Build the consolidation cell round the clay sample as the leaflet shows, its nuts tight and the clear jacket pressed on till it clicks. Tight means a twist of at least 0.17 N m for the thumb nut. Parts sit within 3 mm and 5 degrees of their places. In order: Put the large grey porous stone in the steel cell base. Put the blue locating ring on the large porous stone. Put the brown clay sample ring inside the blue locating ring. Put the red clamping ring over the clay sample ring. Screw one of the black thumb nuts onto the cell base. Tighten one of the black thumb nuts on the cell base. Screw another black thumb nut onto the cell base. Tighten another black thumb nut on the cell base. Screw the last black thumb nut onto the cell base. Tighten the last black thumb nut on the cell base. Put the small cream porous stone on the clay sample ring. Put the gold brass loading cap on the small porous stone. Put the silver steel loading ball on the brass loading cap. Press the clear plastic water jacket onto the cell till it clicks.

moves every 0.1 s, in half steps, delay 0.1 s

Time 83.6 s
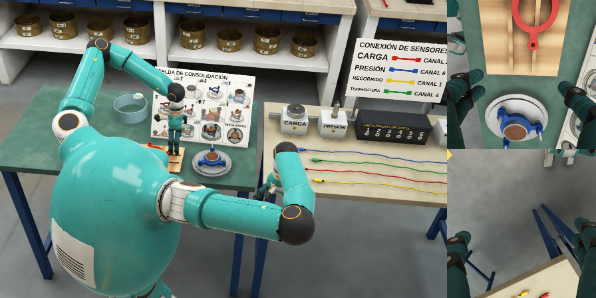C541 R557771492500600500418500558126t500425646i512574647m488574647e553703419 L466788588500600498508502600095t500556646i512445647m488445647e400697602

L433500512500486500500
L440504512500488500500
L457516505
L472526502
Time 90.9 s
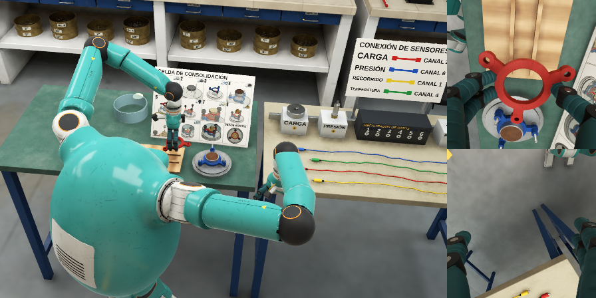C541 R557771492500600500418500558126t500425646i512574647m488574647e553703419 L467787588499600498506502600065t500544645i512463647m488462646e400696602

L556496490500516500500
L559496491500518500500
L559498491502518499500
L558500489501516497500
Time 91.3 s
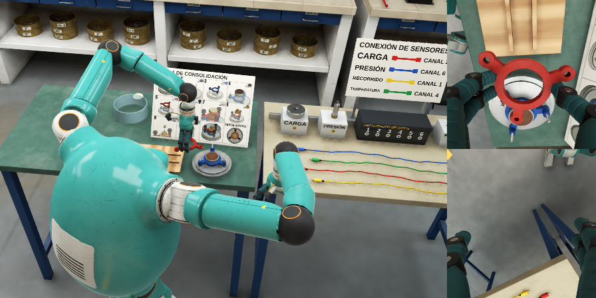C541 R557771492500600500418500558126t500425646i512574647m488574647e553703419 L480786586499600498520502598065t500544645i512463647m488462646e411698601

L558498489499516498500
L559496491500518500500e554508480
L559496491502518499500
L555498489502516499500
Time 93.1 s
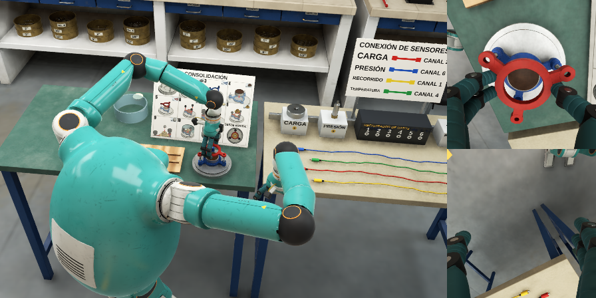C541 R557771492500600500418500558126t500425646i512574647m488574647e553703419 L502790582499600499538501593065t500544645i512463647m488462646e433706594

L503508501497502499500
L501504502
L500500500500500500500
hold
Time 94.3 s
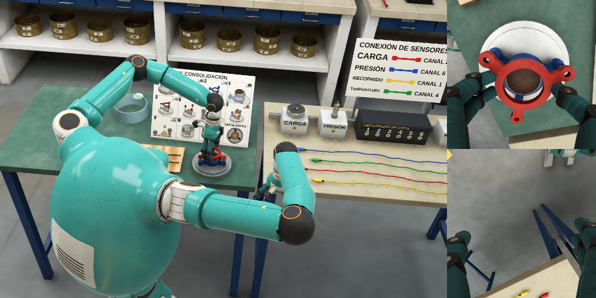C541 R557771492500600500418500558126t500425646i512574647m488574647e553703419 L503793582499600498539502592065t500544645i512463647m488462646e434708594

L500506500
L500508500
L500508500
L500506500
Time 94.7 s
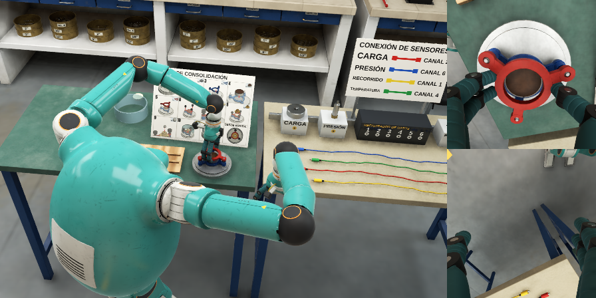C541 R557771492500600500418500558126t500425646i512574647m488574647e553703419 L503795582499600498539502592065t500544645i512463647m488462646e434709594

L500506500
L500506500
L500506500
L500508500
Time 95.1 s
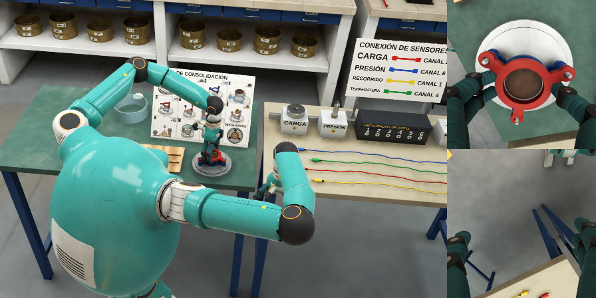C541 R557771492500600500418500558126t500425646i512574647m488574647e553703419 L503796582499600498539502592065t500544645i512463647m488462646e435710594

L500508500
L500500500
hold
hold
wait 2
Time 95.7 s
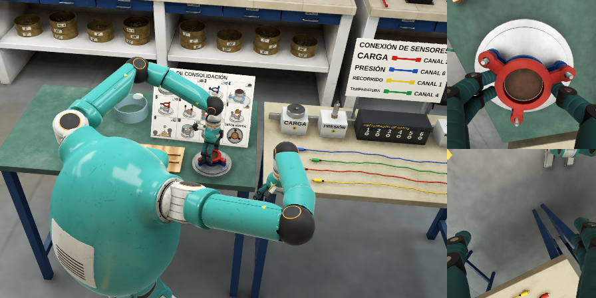C541 R556771492500600500418500558126t500425646i512574647m488574647e553703419 L503797582499600498539502592065t500544645i512463647m488462646e435710594

hold
Lt500490499i500508499m500508499
Lt500496500i500503500m500503500
Lt500501500i500499500m500499500
Lt500502500i500498500m500498500
Lt500503500i500497500m500497500
Lt500504500i500496500m500496500
Lt500504500i500492500m500493500
Lt500501500i500494500
Lt500498500m500496500
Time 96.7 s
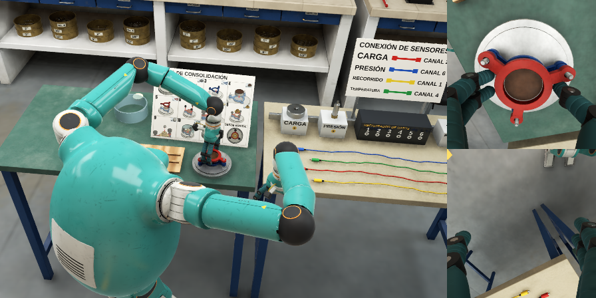C541 R557771492500600500418500558126t500425646i512574647m488574647e553703419 L503797582499600498539502592076t500550645i512457647m488456647e435710594

hold
Li500499500
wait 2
L500484500
L500468500
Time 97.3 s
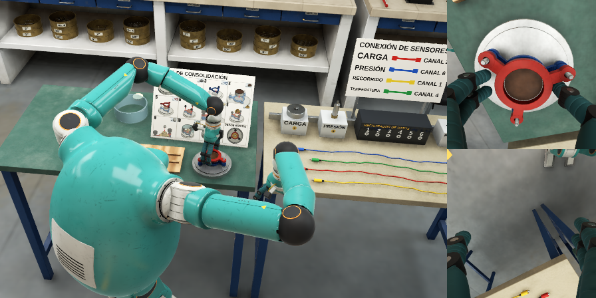C541 R557771492500600500419500558126t500425646i512574647m488574647e553703419 L503796581499600498539502592076t500547645i512454647m488454647e435710594

L500462500
L499464498
L500464500
L498464501500502500500
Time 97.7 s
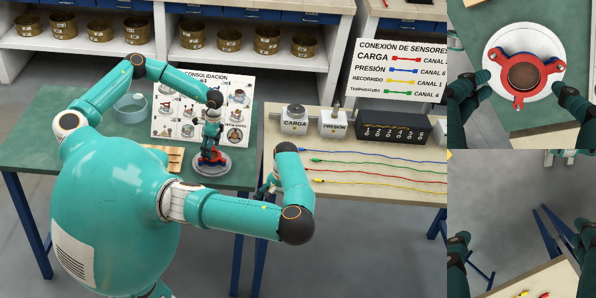C541 R557771492500600500418500558126t500425646i512574647m488574647e553703419 L503788581499600498539502592076t500547645i512454647m488454647e433706594

L486468507500514500500
L473470514500526500500
L468468520500530500500
L466468518500532500500
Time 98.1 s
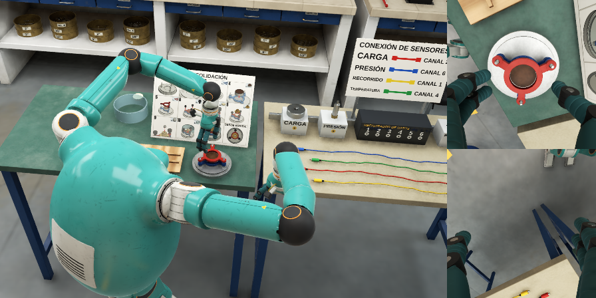C541 R557771492500600500418500558126t500425646i512574647m488574647e553703419 L499781584500600498550502586076t500547645i512454647m488454647e429703595

L465470517500532500500
L466472518500532500500
L466472518500532500500
L466470518498532501500
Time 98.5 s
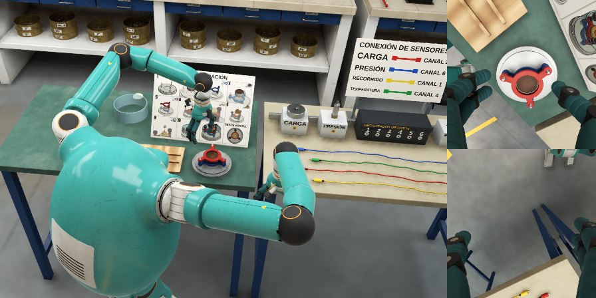C541 R557771492500600500418500558126t500425646i512574647m488574647e553703419 L492774588500600499570501572076t500547645i512454647m488454647e420699598

L466470518499532503500
L469470519501532502500
L469470519500530500500
L468470517500530500500
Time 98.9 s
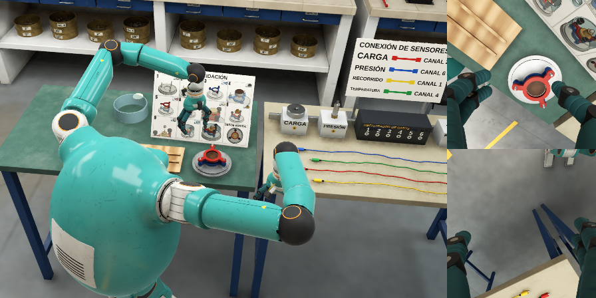C541 R557771492500600500419500558126t500425646i512574647m488574647e553703419 L484768592499600499585502553076t500547645i512454647m488454647e413697600

L467472516500532500500
L467470516500532500500
L465470517500532500500
L468470517500532500500
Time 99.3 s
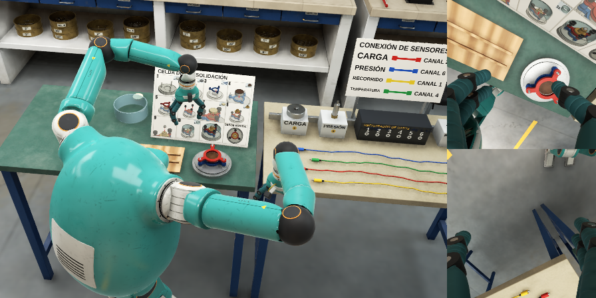C541 R557771492500600500418500558126t500425646i512574647m488574647e553703419 L477761595499600499595501531076t500547645i512454647m488454647e404696601

L469470519501532502500e469488497
L468470517501532502500
L470470516500530500500
L470474516498530501500
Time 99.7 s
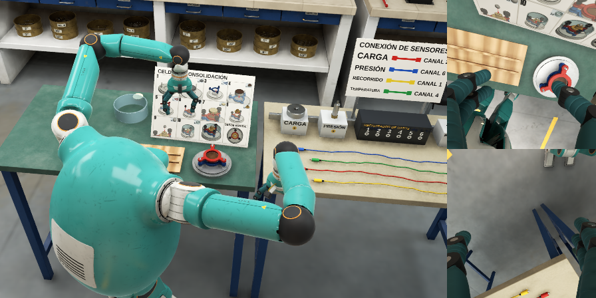C541 R557771492500600500418500558126t500425646i512574647m488574647e553703419 L470754599499600500600501507076t500547645i512454647m488454647e397693601

L468470517500532500500
L467470516500532500500
L465472517500532500500
L465472517500532500500
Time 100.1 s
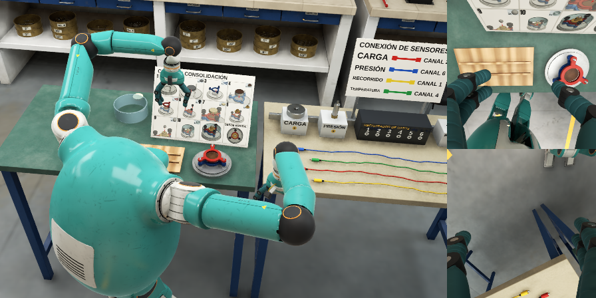C541 R556771492500600500418500558126t500425646i512574647m488574647e553703419 L463748602499600500598501483076t500547645i512454647m488454647e390693601

L468470517500532500500
L468472517501530502500
L474476515501524502500
L479480512500520500500
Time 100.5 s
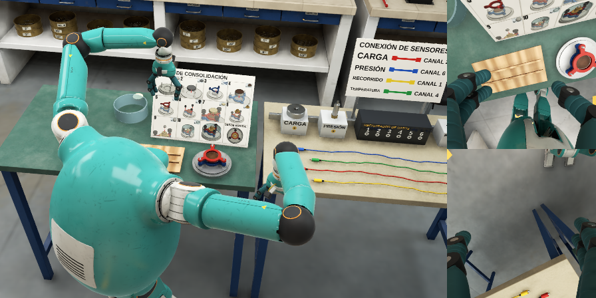C541 R556771492500600500418500558126t500425646i512574647m488574647e553703419 L456742606499600501592502460076t500547645i512454647m488454647e383692600

L485486510500514500500
L490492507500510500500
L492494506500508500500
L493494505
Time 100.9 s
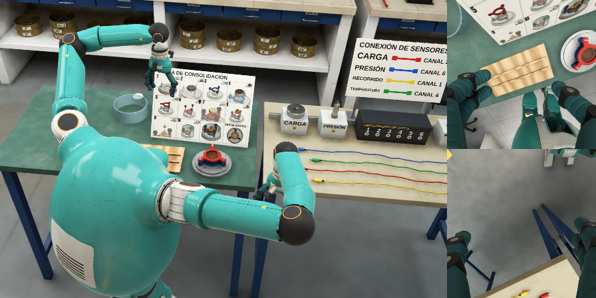C541 R557771492500600500419500558126t500425646i512574647m488574647e553703419 L453739608499600501587501451076t500547645i512454647m488454647e380692600

L497496502500502500500
hold
hold
B500500499
B502503492
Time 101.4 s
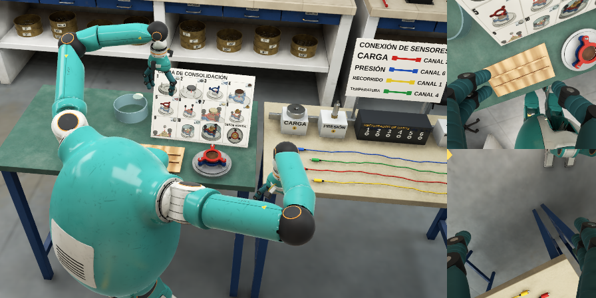C541 R557771492500600500418500558126t500425646i512574647m488574647e553703419 L452738609499600501586501450076t500547645i512454647m488454647e379692600

B504507480
L499502503 B507511465
B510516452
B513519441
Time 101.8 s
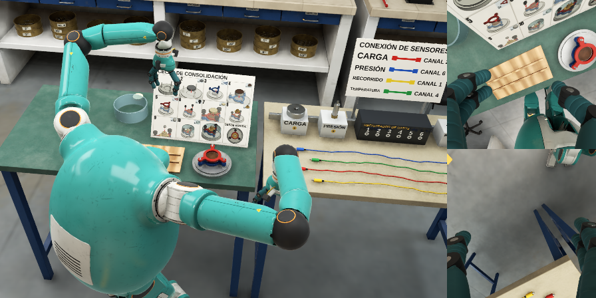C541 R555771488500600500422500563126t500425646i512574647m488574647e548703415 L458738610499600501583501445076t500547645i512454647m488454647e385692606

B515521434
B516523429
B515523428
B515522430
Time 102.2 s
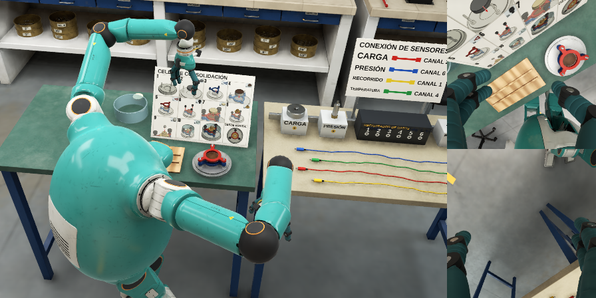C541 R550771475500600500436500577126t500425646i512574647m488574647e528703405 L478739614499600501571501430076t500547645i512454647m488454647e405692624

B514521436
B512518444
B510514455
B507510467
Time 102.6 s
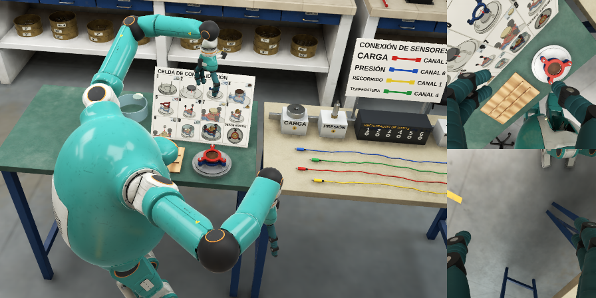C541 R542771464500600500452500588126t500425646i512574647m488574647e506703399 L499739614499600501556501417076t500547645i512454647m488454647e429692637

B503506482
hold
hold
hold
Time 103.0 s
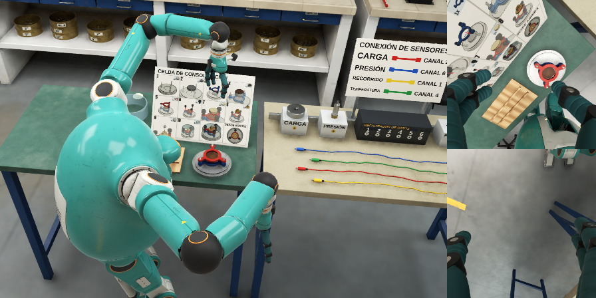C541 R538771460500600500458500591126t500425646i512574647m488574647e499703397 L505739613499600501550501414076t500547645i512454647m488454647e438692641

hold
hold
hold
hold
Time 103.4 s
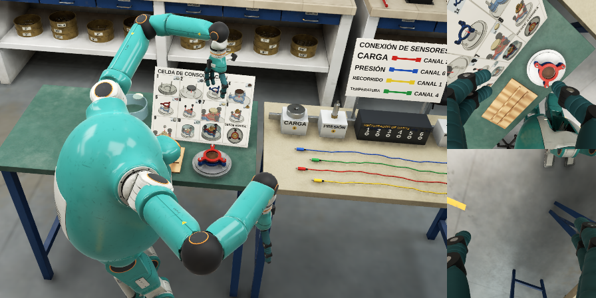C541 R539771460500600500458500591126t500425646i512574647m488574647e499703397 L505739613500600501550501414076t500547645i512454647m488454647e437692641

hold
Lt500504501i500496501m500496501
Lt500512503i500488502m500488502
Lt500520502i500480501m500480501
Lt500522499i500480500m500480500
